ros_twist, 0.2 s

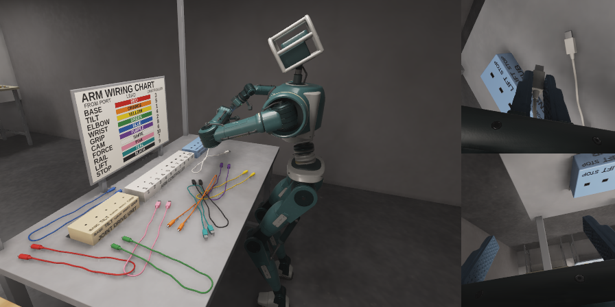R 461 -345 206, 64 0 -77, 0 100 0, 110. L 431 -123 118, 26 -51 -82, -45 69 -57, 15. Base. Camera -38 1204 598, 27 -88 -39, -95 -31 3

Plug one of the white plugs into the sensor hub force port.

right_twist: {linear: {x: 0.000, y: 0.000, z: 0.000}, angular: {x: 0.00, y: 0.00, z: 0.00}}
right_gripper: {position: 0.110}
left_twist: {linear: {x: 0.117, y: 0.063, z: 0.033}, angular: {x: 0.93, y: -0.98, z: -0.39}}
left_gripper: {position: 0.000}
cmd_vel: {linear: {x: 0.000, y: 0.000}, angular: {z: 0.00}}
